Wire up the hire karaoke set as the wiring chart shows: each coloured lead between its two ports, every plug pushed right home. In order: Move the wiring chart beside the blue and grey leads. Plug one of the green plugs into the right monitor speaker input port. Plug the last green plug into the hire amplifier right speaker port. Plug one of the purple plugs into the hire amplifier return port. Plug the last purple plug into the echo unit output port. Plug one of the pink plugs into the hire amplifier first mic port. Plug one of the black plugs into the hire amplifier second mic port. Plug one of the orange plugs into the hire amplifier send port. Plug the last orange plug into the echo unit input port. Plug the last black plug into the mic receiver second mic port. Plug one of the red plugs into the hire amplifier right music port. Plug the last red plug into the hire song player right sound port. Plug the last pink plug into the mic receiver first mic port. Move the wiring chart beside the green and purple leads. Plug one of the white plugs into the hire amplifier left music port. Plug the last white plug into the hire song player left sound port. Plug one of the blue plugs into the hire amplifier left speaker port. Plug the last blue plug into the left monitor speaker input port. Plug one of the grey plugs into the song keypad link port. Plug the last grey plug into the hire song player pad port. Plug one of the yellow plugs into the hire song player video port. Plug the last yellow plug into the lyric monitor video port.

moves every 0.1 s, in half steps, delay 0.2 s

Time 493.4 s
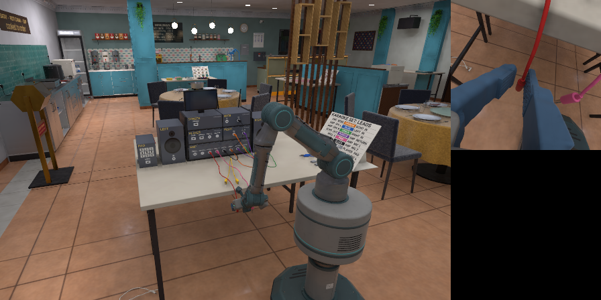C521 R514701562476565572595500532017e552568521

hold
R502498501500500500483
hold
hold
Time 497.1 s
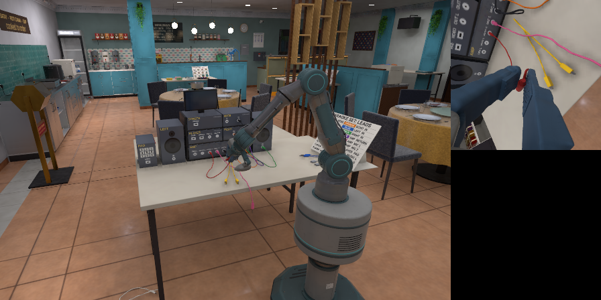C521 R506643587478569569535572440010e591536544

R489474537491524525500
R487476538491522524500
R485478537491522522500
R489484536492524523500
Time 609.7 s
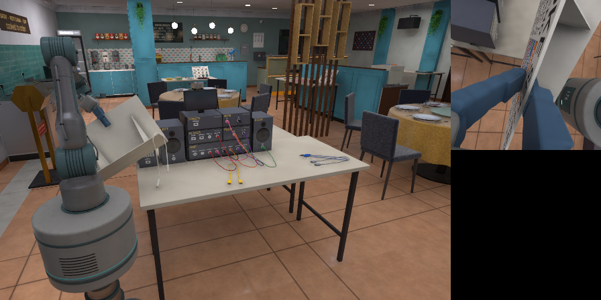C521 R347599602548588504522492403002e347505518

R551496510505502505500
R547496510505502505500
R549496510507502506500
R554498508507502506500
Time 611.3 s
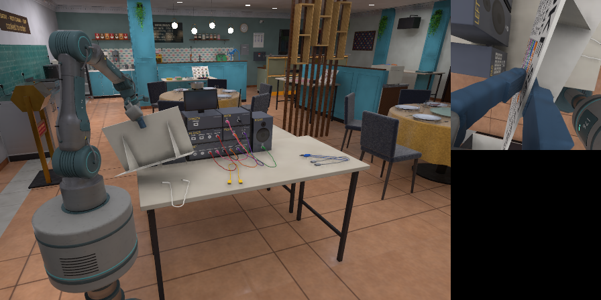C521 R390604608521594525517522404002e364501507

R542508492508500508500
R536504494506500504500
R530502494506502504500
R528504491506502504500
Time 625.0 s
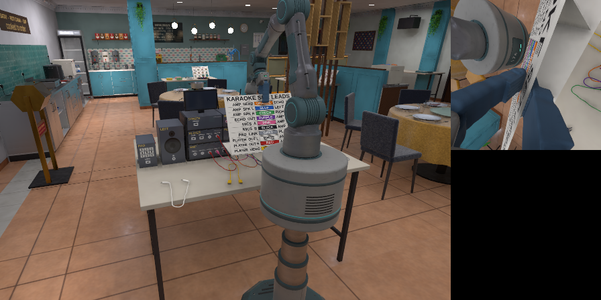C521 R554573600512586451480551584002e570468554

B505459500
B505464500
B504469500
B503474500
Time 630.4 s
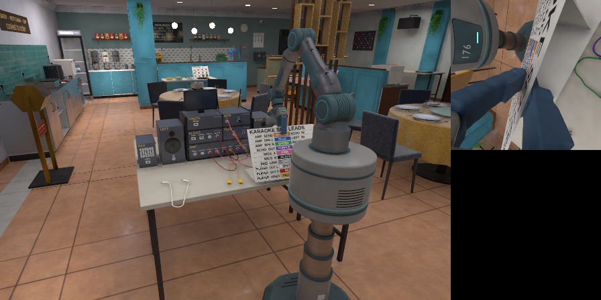C521 R583624626513585449480552583002e592494601

R494496525
R493498527
R491498527
R493498527
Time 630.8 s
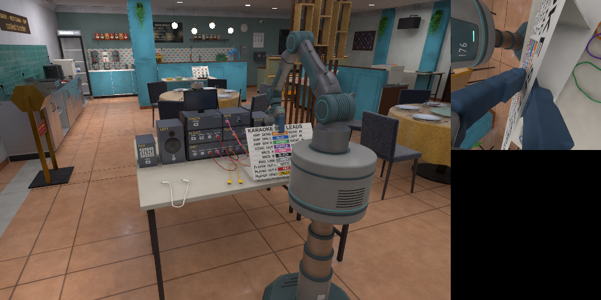C521 R582624631513585449480552583002e591497603

R494498525
R493498527
R492498525
R493498519
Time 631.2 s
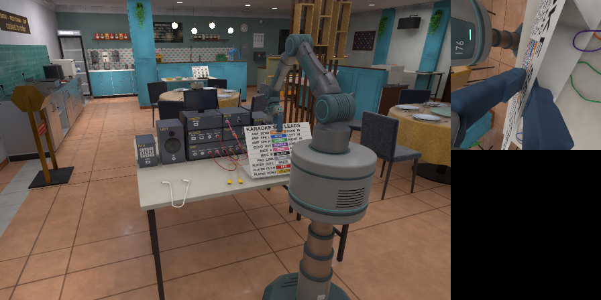C521 R580624637512585449480552583002e590500606

R495498513502502500500
R496498507
hold
hold
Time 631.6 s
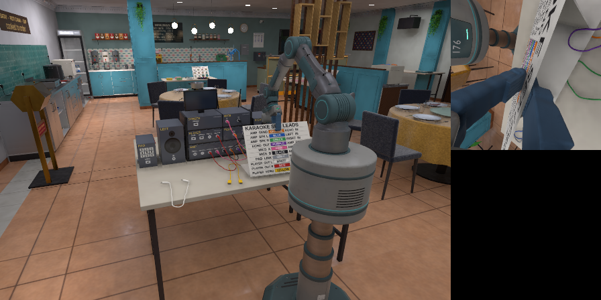C521 R579624641512585449480552583002e590503608

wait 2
E497508
E489532
E478564
E469592
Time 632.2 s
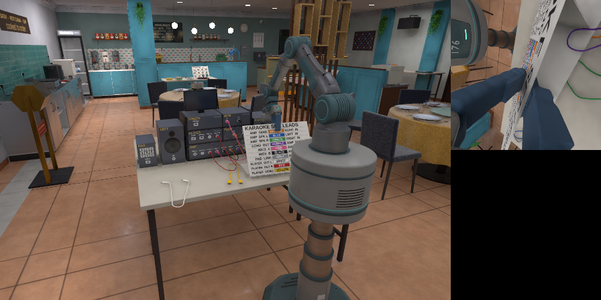C521 R578624642512586450480552583002e590503608

E466601
E471589
E481558
hold
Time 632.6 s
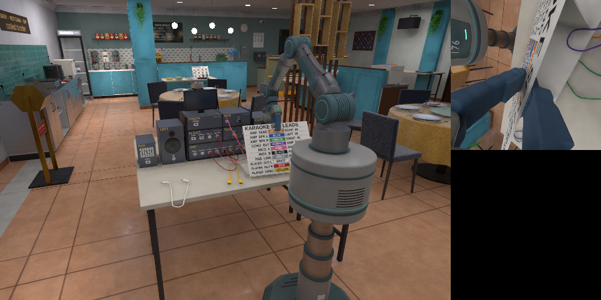C521 R578624642512586450480552583002e590503608

hold
hold
hold
hold
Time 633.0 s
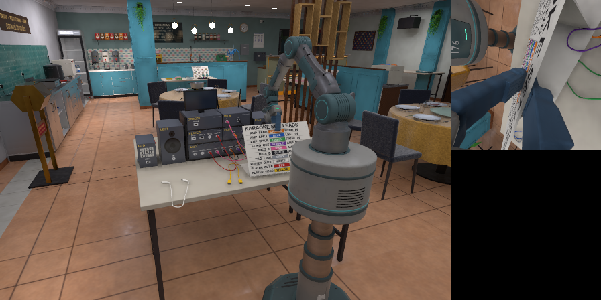C521 R578624642512586450480552583002e590503608

hold
R498496506
R496494513503500499500
R491492520
R490492524502498501500
R492494525
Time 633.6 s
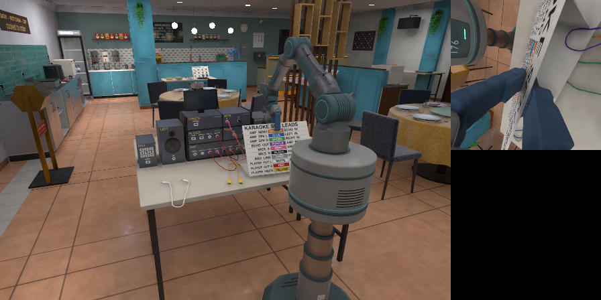C521 R578624643512586451480551584002e590503608

R494496523
R493496521
R494498519
R492498518
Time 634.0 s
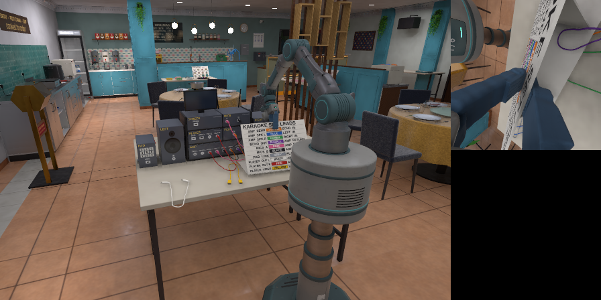C521 R576624649512586451480550584002e589506610

R494496517
R494496519
R494496519
R491494520
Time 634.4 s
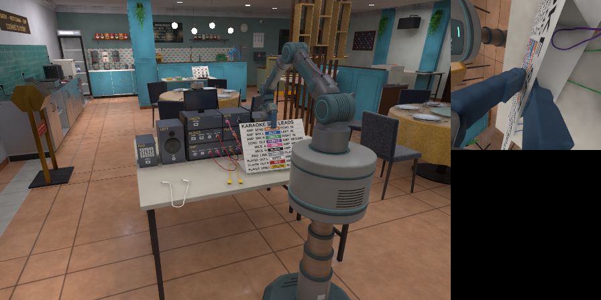C521 R574624653512586451480550584002e588510612

R492494523
R493496521
R494498519
R493498514
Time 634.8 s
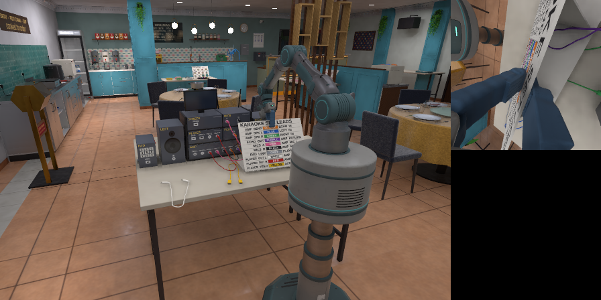C521 R572623658512586451480550584002e587513614

R494498511
hold
hold
hold
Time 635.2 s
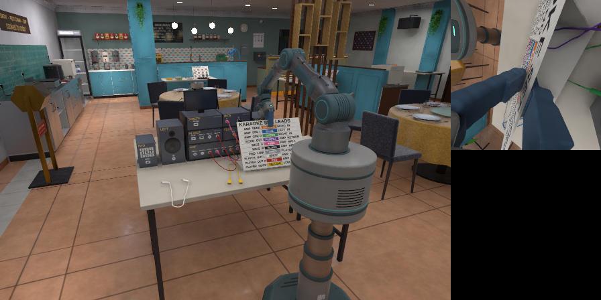C521 R571624662512586451480550584002e586517615

R500498500
R497498503
R495500502
R496500501
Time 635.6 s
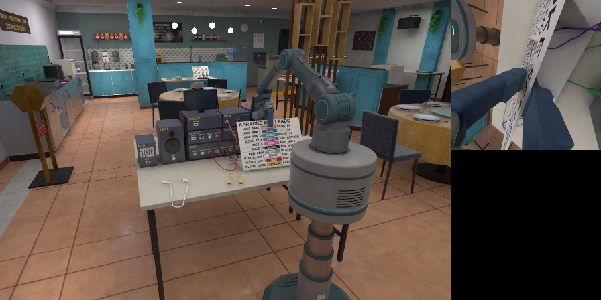C521 R571624662512587451480550584002e586517616

R499500497
hold
hold
hold
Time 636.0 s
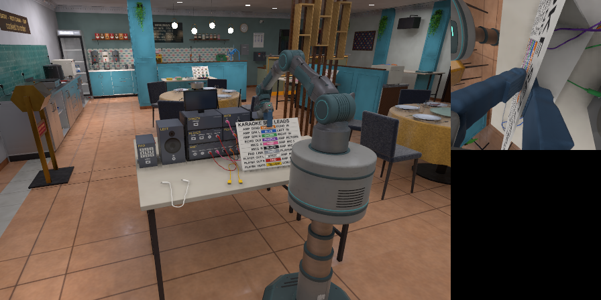C521 R570624663512586451480550584002e586518616

R501498498500498500522
hold
hold
hold
hold
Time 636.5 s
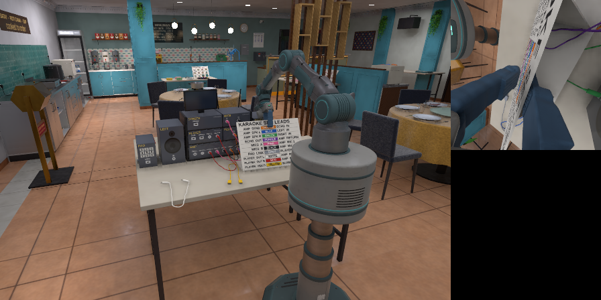C521 R569624663513587452479550584027e586518616

hold
R503498499
R502500501
R501496504
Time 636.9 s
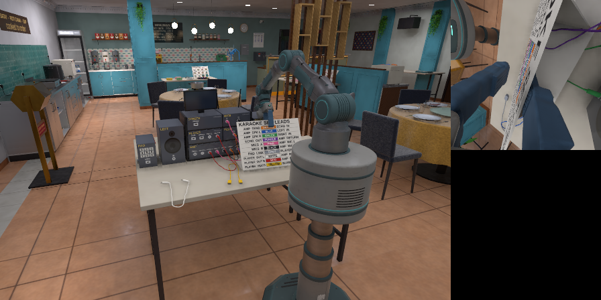C521 R569624663513587451479550584028e586518616

R499486510
R494474517
R492464523
R492454529
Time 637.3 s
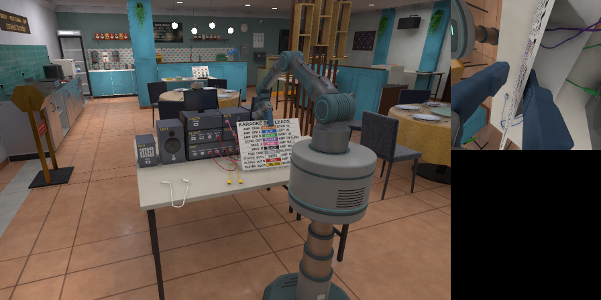C521 R569623664513587451479550584028e585519616

R496448530
R497446527
R498446516
R500448506
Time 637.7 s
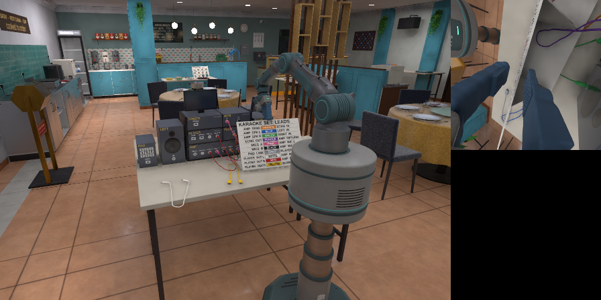C521 R567614671513587452479550584028e585522617

R503452499
R502464494
R502482494
hold
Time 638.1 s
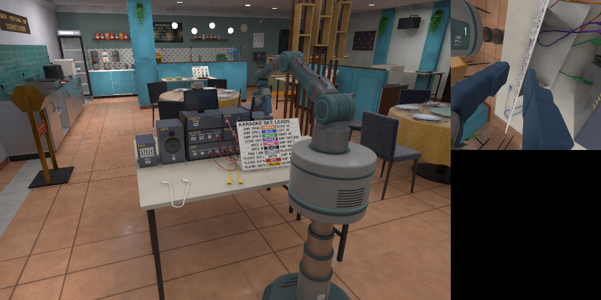C521 R567604673513587452479550584028e586520617

hold
hold
R501486490503494499500
R500472483506484500500
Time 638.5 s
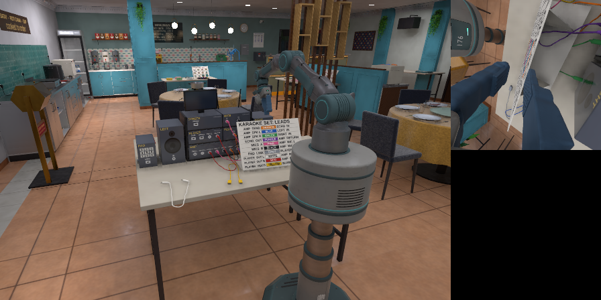C521 R567603673513587451479550584028e586519616

R496458475510474502500
R493454469513470501500
R492450470513468501500
R491452475512466502500
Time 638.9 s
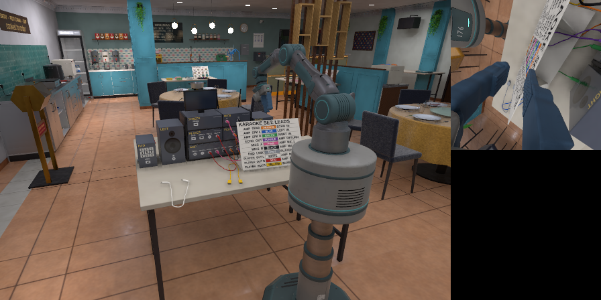C521 R567597669518589458468546583028e585511612

R488458477511466502500
R484466474509466504500
R478476473508466506500
R476484470506466508500
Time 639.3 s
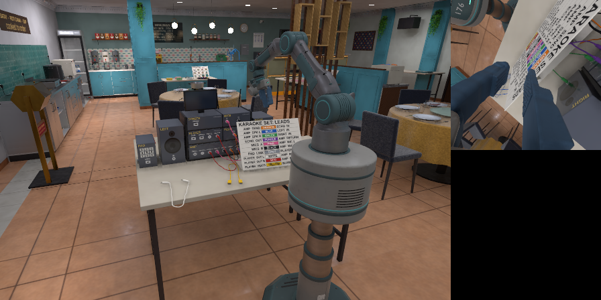C521 R564588664526592471447538576028e583498601

R473490470504466510500
R473492470504466510500
R472492471503466510500
R472490473505466511486
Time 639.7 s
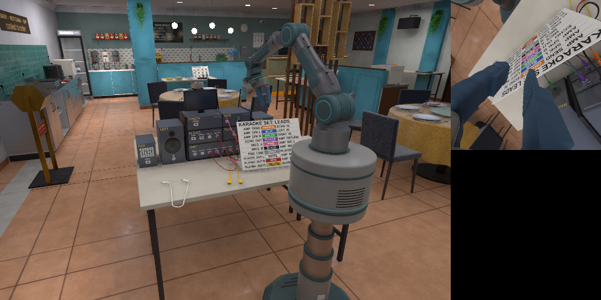C521 R558586658526595482428531561028e581489592

R470490474505466511500
R472492472504466512500
R470492472505466511500
R470494473504466511500
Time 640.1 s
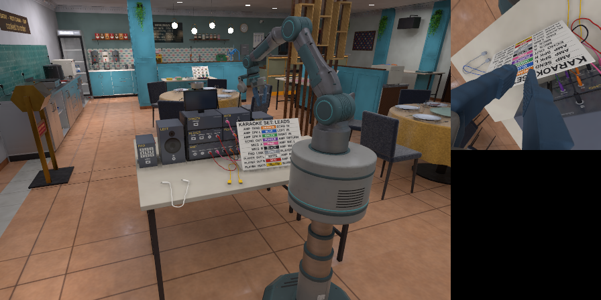C521 R552584653522597491412524542015e581483584

R470492472503468510500
R470492472504468509500
R470494471504466511500
R470494470504466512500
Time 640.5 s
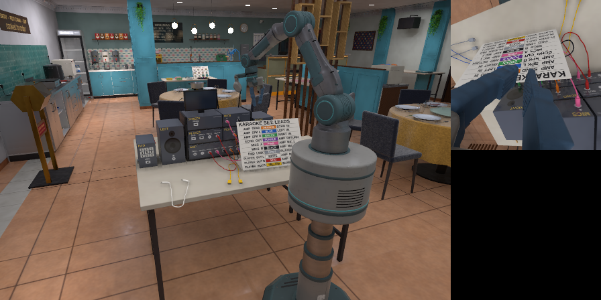C521 R545583647517599499403517520014e581479577

R470494468505466512500
R470494468504466510500
R469494469504466510500
R469494469503466510500
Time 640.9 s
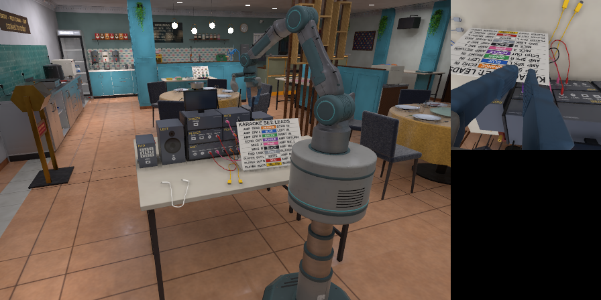C521 R538583641508599506401509495014e582475570

R471494469502466511500
R472496469502466511500
R477498472499466510500
R481500476497466509500
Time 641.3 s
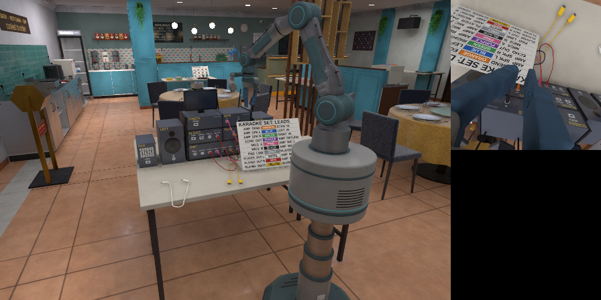C521 R531582635500600509405502470014e583472565

R483500478494466508500
R484502479491466509500
R484502479491466508500
R484502480490466508500
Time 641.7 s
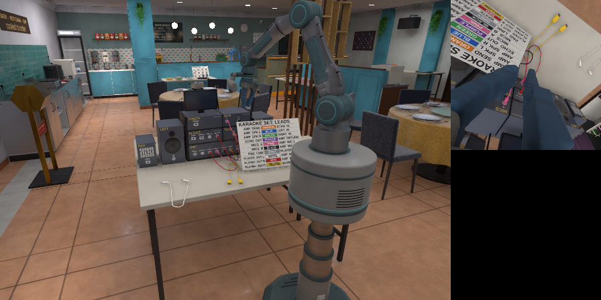C521 R526583630492600505415496447014e584471563

R484502481490466507500
R484502482491466508500
R484500482490466507500
R485500481490466507500
